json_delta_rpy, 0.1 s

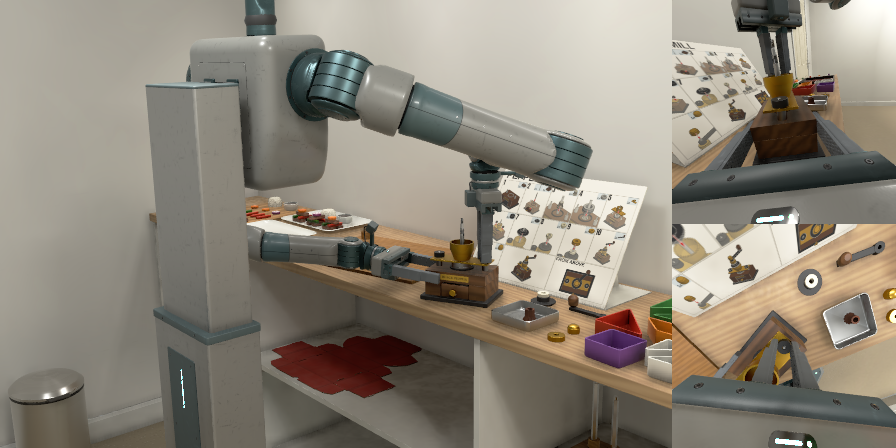R 532 -175 110, 0 0 -100, -57 -82 0, 24. L 492 -78 59, 39 -92 -9, -92 -39 0, 100. Base. Camera -842 -1400 607, 59 78 -22, 79 -61 -3

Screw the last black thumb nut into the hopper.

{"right": {"position": {"x": -0.2, "y": 0.4, "z": 0.1}, "rotation": {"roll": 0.0, "pitch": 0.0, "yaw": -1.7}, "grip": 0.08}, "left": {"grip": 0.70}}
